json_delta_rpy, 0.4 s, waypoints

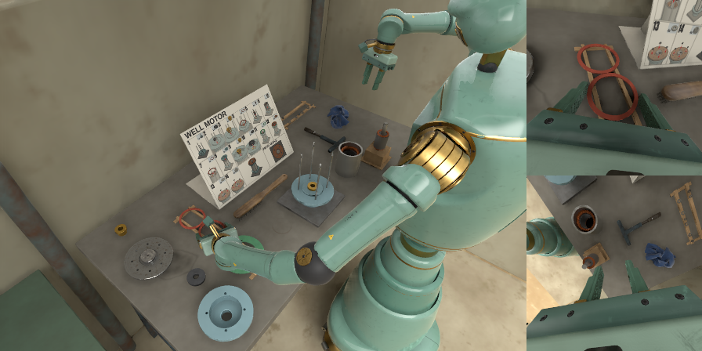R 386 -293 302, 6 16 -98, 95 -32 0, 40. L 556 407 23, 74 -38 -55, -45 -89 0, 90. Base. Camera 2 835 952, 44 -56 -70, -79 -61 -1

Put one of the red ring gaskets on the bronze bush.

{"right": {"position": {"x": 0.0, "y": -0.1, "z": 0.0}}, "left": {"position": {"x": -2.6, "y": -2.8, "z": 53.4}, "rotation": {"roll": -0.1, "pitch": -0.2, "yaw": -1.0}, "grip": 0.79}}
